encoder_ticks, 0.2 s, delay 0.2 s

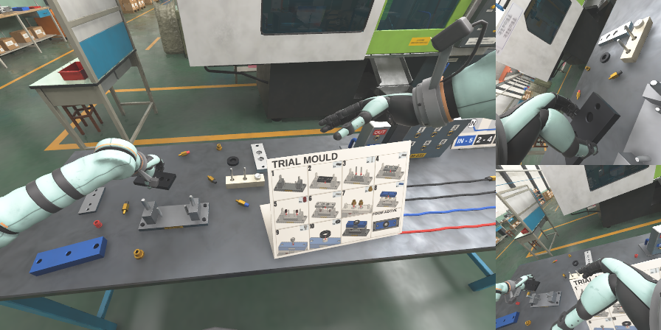R joints 67 74 -31 123 -102 72 -100, 428 -100 417, -18 86 -48, 92 -3 -40, 81, tips 13 -10 103, 18 89 104, 3 89 105. L joints 34 67 -30 112 65 -87 64, 512 345 154, 4 20 -98, -100 5 -3, 50, tips 11 -9 105, 17 -70 105, 3 -71 105. Torso joints 279. Base. Camera 126 11 611, 72 8 -69, 10 -99 -1
2811,2890,1696,3444,891,2865,909,81,13,-10,103,18,89,104,3,89,105,2440,2812,1711,3326,2791,1059,2774,50,11,-9,105,17,-70,105,3,-71,105,279,0,0,2048

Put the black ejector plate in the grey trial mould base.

2810,2890,1696,3444,891,2865,909,81,13,-10,103,18,89,104,3,89,105,2455,2754,1652,3429,2790,803,3101,35,14,-45,95,17,-47,101,4,-59,102,279,0,0,2048
